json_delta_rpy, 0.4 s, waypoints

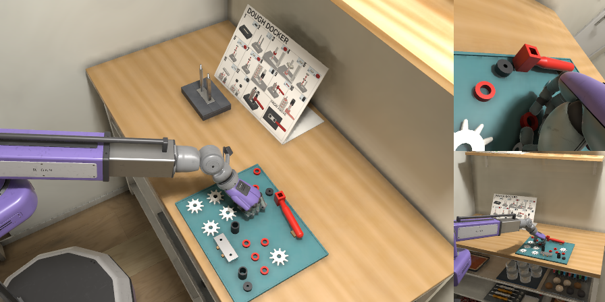R 588 -479 4, 0 0 -100, 38 -93 0, 5, tips 17 30 104, 18 64 104, 6 36 86, -9 31 78, -18 32 70. Base. Camera 29 -940 1172, 45 44 -78, 70 -71 0

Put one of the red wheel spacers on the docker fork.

{"arm": {"position": {"x": -0.2, "y": 0.4, "z": -0.9}, "rotation": {"roll": 0.1, "pitch": 0.1, "yaw": 0.0}, "grip": 0.00, "thumb": {"thumb_x": 0.1, "thumb_y": 3.9, "thumb_z": -1.2}, "index": {"index_x": 0.2, "index_y": -4.6, "index_z": -1.0}, "middle": {"middle_x": 0.0, "middle_y": -2.0, "middle_z": -4.0}, "ring": {"ring_x": 0.0, "ring_y": -1.0, "ring_z": -4.0}, "little": {"little_x": 2.0, "little_y": -1.0, "little_z": -4.0}}}
